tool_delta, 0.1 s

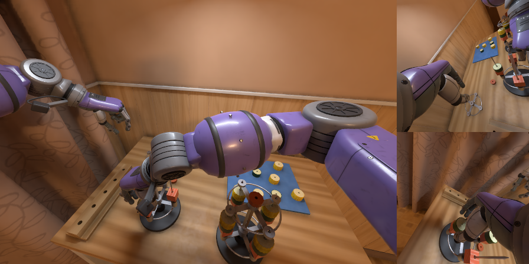R -151 379 214, 0 100 0, -93 0 38, 49, tips 15 14 125, 24 79 125, 7 78 126, -10 40 66. L -261 272 409, 10 99 13, -92 14 -36, 10, tips 15 -29 124, 15 -65 125, 7 -43 74, -10 -40 66. Base. Camera 533, 0 57 82, 100 0 0

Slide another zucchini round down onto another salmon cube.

R499500487500500500501t500500500i500499500m500501500r500500500 L500500500500500500501t500501501i500500500m500500500r500500499 B500500500
